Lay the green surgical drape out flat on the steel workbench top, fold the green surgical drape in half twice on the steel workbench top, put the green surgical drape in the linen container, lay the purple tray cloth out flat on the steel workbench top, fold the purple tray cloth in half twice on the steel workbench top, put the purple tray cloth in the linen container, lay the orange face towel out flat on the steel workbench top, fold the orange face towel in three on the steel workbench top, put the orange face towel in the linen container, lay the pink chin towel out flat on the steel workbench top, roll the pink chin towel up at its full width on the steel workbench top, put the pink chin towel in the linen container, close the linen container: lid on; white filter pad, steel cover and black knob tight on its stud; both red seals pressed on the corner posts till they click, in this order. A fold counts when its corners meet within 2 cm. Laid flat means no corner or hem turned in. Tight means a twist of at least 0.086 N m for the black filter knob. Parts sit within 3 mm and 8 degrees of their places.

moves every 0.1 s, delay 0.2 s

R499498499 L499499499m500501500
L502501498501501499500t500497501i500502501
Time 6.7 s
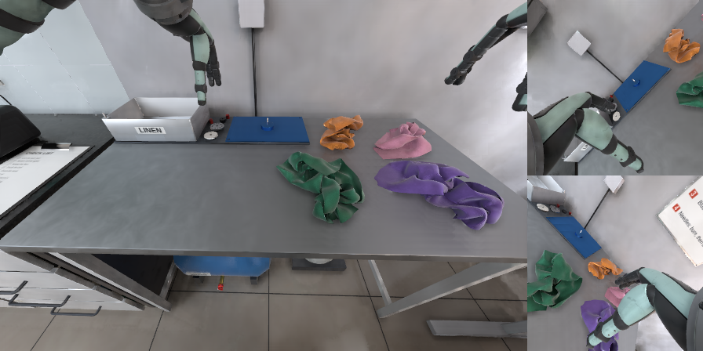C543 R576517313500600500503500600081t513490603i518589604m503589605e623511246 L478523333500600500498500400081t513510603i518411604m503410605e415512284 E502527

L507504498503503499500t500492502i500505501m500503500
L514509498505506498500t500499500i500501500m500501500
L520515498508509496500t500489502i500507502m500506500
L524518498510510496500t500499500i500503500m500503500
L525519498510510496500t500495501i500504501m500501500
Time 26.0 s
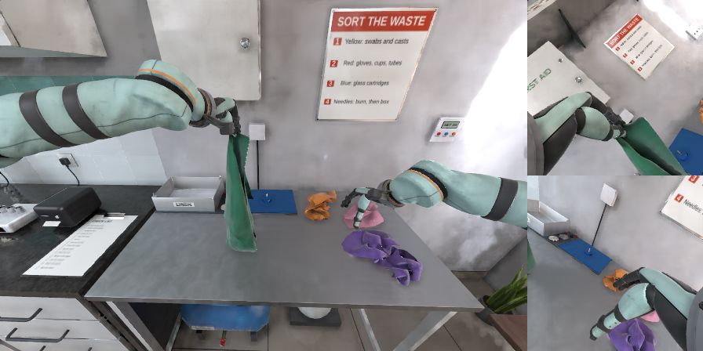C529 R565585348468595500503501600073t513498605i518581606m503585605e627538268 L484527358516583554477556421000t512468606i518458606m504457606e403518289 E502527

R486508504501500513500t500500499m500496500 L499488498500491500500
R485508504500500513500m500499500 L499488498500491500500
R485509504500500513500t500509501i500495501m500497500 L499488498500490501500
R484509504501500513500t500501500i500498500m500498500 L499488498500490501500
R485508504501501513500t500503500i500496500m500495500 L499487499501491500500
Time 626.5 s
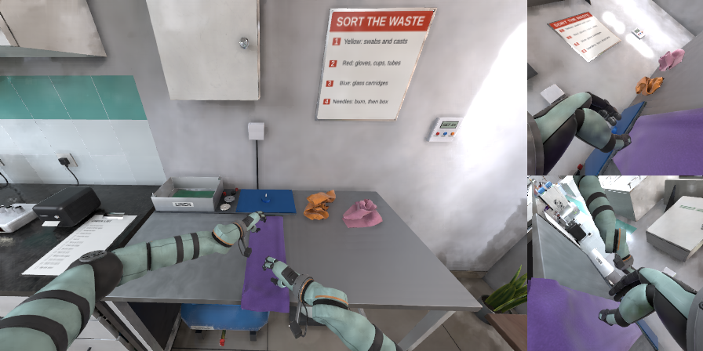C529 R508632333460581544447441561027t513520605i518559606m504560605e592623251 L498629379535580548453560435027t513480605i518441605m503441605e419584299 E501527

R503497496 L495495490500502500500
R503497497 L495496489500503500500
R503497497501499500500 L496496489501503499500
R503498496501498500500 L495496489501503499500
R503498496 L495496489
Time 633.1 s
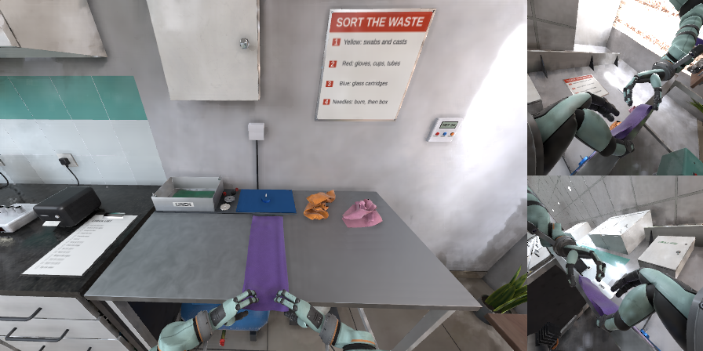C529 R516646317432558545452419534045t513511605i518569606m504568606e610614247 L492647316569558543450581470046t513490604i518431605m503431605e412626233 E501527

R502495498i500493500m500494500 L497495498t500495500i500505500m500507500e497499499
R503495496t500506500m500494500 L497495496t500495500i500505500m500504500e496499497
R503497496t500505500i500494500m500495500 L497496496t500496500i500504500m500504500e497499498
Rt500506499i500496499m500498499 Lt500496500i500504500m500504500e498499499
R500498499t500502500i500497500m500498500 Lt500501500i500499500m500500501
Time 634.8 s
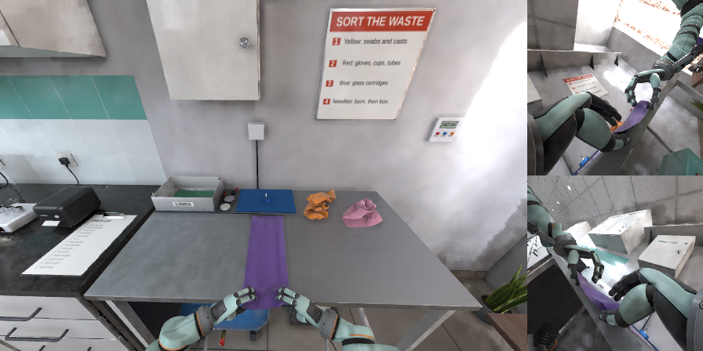C529 R517644318433558545452419534027t513519605i518559606m504559605e610614247 L491646318569559543450581470025t513479604i518441605m503442605e411625234 E501527

R502501485t500499500i500501500m500501500
R501505490t500494500i500506500m500506500
R499509496t500499500i500501500m500501500
R497507502t500494500i500506500m500506500
R496503507t500499500i500501500m500501500
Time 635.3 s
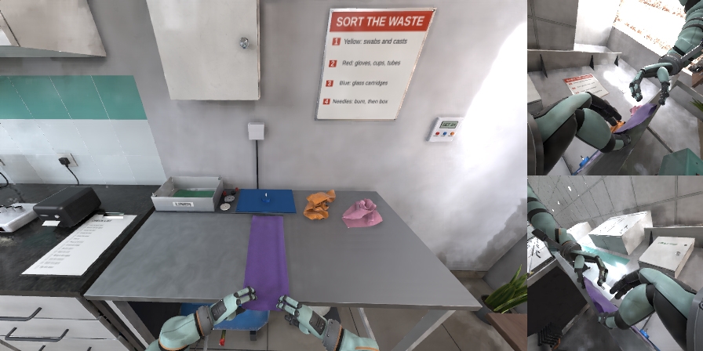C529 R518646313433558545452419534036t512515605i518563606m504563605e611614243 L491646318569559543450581470026t513480604i518441605m503442605e411626234 E501527

R495500511t500494500i500506500m500506500
R495499514t500499500i500501500m500501500
R496498512t500493500i500506500m500506500
R498498508t500502500i500498500m500497500
R500495502t501505500m500498500
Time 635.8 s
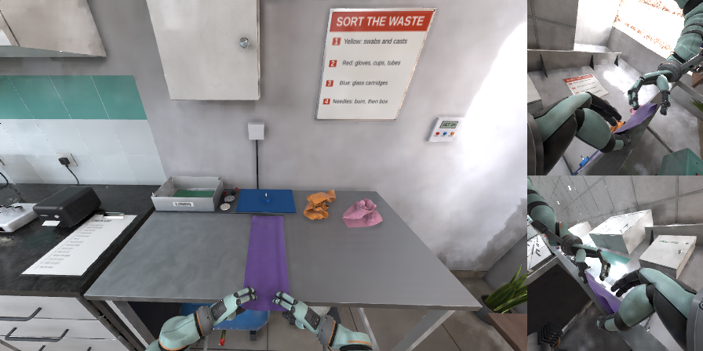C529 R515648317432558545452419534047t512510605i518569606m504569605e608615247 L491646318569559543450581470026t513480604i518441605m503442605e411625234 E501527

R503492497t501500500i500500499m500498500
R504490496t500504500i500496500m500495500
R503488496t500504500i500495500m500495500 L500498499
R502488497t500504500i500495500m500495500 L500494499
R501488499t500504500i500495500m500495500 L500490499
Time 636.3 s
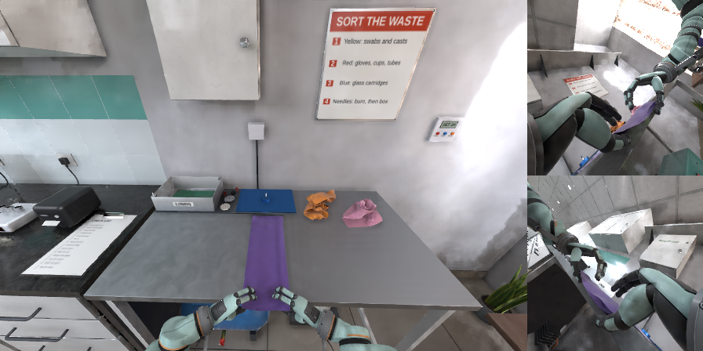C529 R516645319433559545452419534043t513511605i518568605m504566605e609614247 L491646318569559543450581470026t513480604i518441605m503442605e411625234 E501527

R500490499t500505500i500495500m500495500 L499490499
R500492499501500500500i500495500 L499492499500500499500
Rt500502500i500499500m500499500 L500495499
Rt500508498i500495499m500497499
Rt500502500i500499500m500499500
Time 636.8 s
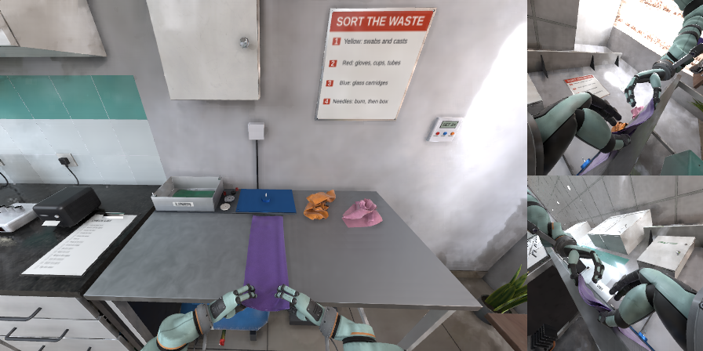C529 R517640318433558545452419533029t513518605i518560605m504559605e611613247 L491642318569558543450581469026t512480604i518441605m503442605e409624235 E501527

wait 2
Rt500499500
Rt500501500i500499500 Li500501500m500501500
R501498500t500503500 L499499499t500499500
R501499500t500507498i500496499m500498499 L498499500t501495499i500504499m500502499
R501501500t500503500i500497500m500497500 L498500500t500498500i500503500m500503500
R502502500t500505500i500495500m500495500 L497502500t500496500i500505500m500505500
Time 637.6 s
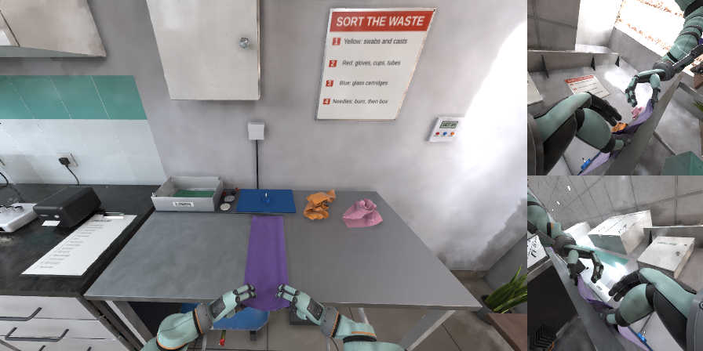C529 R517640319433558545452419533024t513522605i518558605m504558605e611613247 L491642318569558543451581469025t513479604i518442605m503442605e409624235 E501527

R503502499t500502500 L497503499t500498501
R502502498t500504500i500495500m500495500 L498502498t500497501i500505500m500505500
R501501498t500504500i500495500m500495500 L499500498t500497500i500505500m500505500
Ri500495500m500495500 Lt500495500i500505500m500505500
Rt500504500i500495500m500495500 L500499499t500495500i500505500m500505500
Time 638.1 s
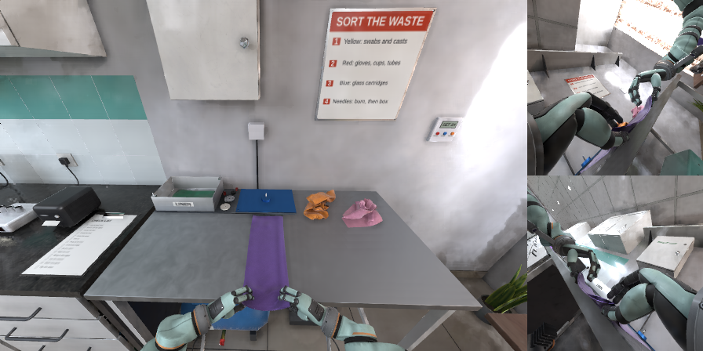C529 R518642319433558545452419533012t513527604i518551605m504552605e611613247 L490644318569558543451581469014t513475605i518448605m504448605e409625234 E501527

Rt500504500i500495500m500495500 Lt500495500i500505500m500505500
Rt499504500i500495500m500495500 Lt500495500i500505500m500505500
Rt499504500i500494500m500495500 Lt500495500i500506500m500505500
Rt500505500i500494499m500495500 Lt500495500i500506499m500506500
Rt500506500i500493498m500494500 Lt500494499i500506498m500506499
